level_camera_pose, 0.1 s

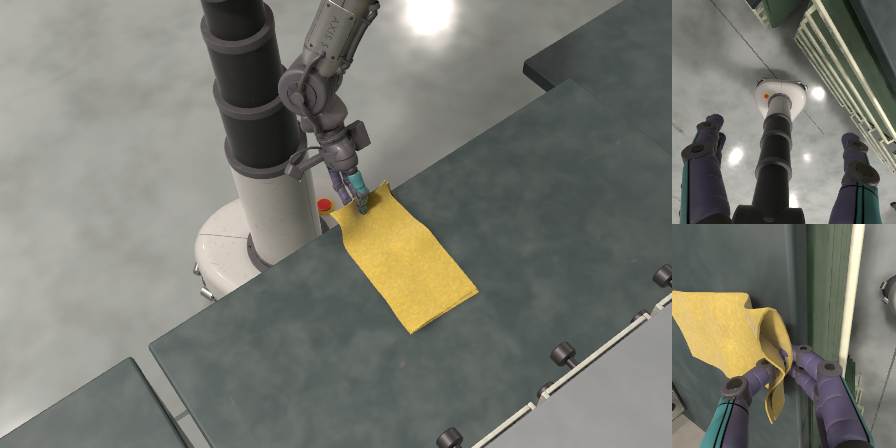R -34 795 575, 27 88 -39, -51 47 72, 0, tips 0 -5 97, 8 3 97, -8 2 98. L 53 605 885, 0 100 0, -17 0 -99, 83, tips 0 50 96, 8 -49 97, -8 -49 97. Camera 1692, -7 82 57, 100 8 0
R491699394527588461449547572000t500500500i500500500m500500500 L513651471500600500483500401083t500500500i500500500m500500500

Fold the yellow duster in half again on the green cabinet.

R492698394526589462448546572000t500514493i500490495m500487494
